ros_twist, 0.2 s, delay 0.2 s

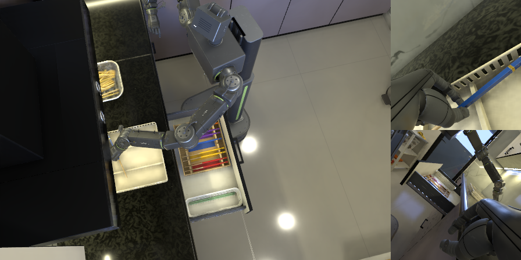R 203 -392 217, 9 33 -94, 25 91 34, 1, tips 19 27 105, 18 52 106, 4 29 64, -7 28 54, -17 30 50. L 692 173 222, -4 0 -100, -100 -4 4, 0, tips 17 -32 105, 18 -48 105, 5 -29 64, -8 -28 55, -17 -30 49. Base. Camera 507 748 1847, -14 -30 -94, -90 44 -1

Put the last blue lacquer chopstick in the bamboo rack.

right_twist: {linear: {x: 0.000, y: 0.000, z: 0.000}, angular: {x: 0.00, y: 0.00, z: 0.00}}
right_gripper: {position: 0.001}
right_thumb: {thumb_x: 0.000, thumb_y: 0.000, thumb_z: 0.000}
right_index: {index_x: 0.000, index_y: 0.000, index_z: 0.000}
right_middle: {middle_x: 0.000, middle_y: 0.000, middle_z: 0.000}
right_ring: {ring_x: 0.000, ring_y: 0.000, ring_z: 0.000}
right_little: {little_x: 0.000, little_y: 0.000, little_z: 0.000}
left_twist: {linear: {x: -0.132, y: 0.038, z: 0.102}, angular: {x: 0.05, y: -0.04, z: -0.37}}
left_gripper: {position: 0.000}
left_thumb: {thumb_x: 0.000, thumb_y: 0.000, thumb_z: 0.000}
left_index: {index_x: 0.000, index_y: 0.000, index_z: 0.000}
left_middle: {middle_x: 0.000, middle_y: 0.000, middle_z: 0.000}
left_ring: {ring_x: 0.000, ring_y: 0.000, ring_z: 0.000}
left_little: {little_x: 0.000, little_y: 0.000, little_z: 0.000}
cmd_vel: {linear: {x: 0.000, y: 0.000}, angular: {z: 0.00}}
